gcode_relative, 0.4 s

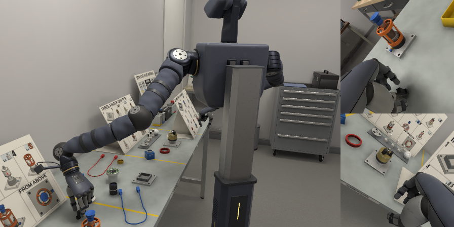R 432 -66 125, 1 0 -100, 53 85 1, 16, tips 15 25 124, 15 69 126, 7 43 74, -10 40 66, -21 39 60. L -176 650 30, 0 0 -100, 82 58 0, 19, tips 15 -23 124, 15 -71 125, 7 -44 74, -10 -41 66, -22 -39 59. Base. Camera -1066 547 632, 93 -24 -26, -24 -97 2

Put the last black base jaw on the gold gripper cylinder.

T2 G91 G1 X-0.3 Y0.5 Z-1.2 A0.0 B0.0 C-0.5 S19.0
